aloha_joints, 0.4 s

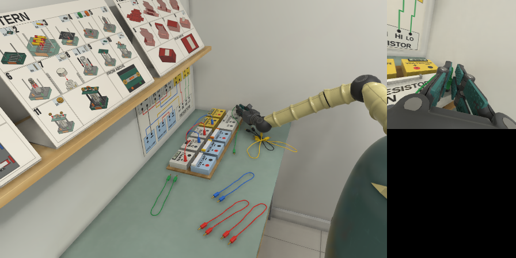R joints 96 52 53 86 -18 52 130, 1008 -493 904, 96 -26 -4, -26 -97 0, 11. Torso joints 603. Base. Camera 14 616 1647, 69 -52 -51, -63 -77 -6
[1.676, 0.901, 0.919, 1.497, -0.314, 0.914, 2.269, 0.10, 0.603, 0.000, 0.000, 0.000]

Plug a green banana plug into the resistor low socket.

[1.664, 0.895, 0.917, 1.484, -0.312, 0.906, 2.277, 0.00, 0.602, 0.000, 0.000, 0.000]
